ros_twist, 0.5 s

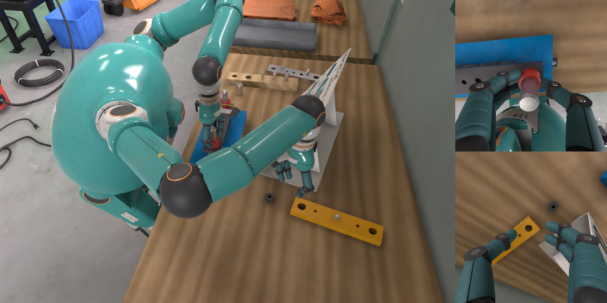R 490 -321 133, 1 0 -100, -43 90 0, 45, tips 0 -32 146, 12 31 147, -12 30 147. L 284 -127 120, 2 0 -100, -36 -93 -1, 27, tips 0 22 145, 12 -23 146, -12 -23 146. Base. Camera 310 -838 784, 2 70 -71, 100 -4 -1

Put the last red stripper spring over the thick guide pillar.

right_twist: {linear: {x: 0.000, y: 0.000, z: 0.000}, angular: {x: 0.00, y: 0.00, z: 0.00}}
right_gripper: {position: 0.046}
right_thumb: {thumb_x: 0.000, thumb_y: 0.000, thumb_z: 0.000}
right_index: {index_x: 0.000, index_y: 0.000, index_z: 0.000}
right_middle: {middle_x: 0.000, middle_y: 0.000, middle_z: 0.000}
left_twist: {linear: {x: 0.000, y: 0.000, z: 0.004}, angular: {x: 0.00, y: 0.00, z: 0.00}}
left_gripper: {position: 0.034}
left_thumb: {thumb_x: 0.000, thumb_y: 0.030, thumb_z: 0.009}
left_index: {index_x: 0.000, index_y: -0.028, index_z: 0.005}
left_middle: {middle_x: 0.000, middle_y: -0.025, middle_z: 0.005}
cmd_vel: {linear: {x: 0.000, y: 0.000}, angular: {z: 0.000}}
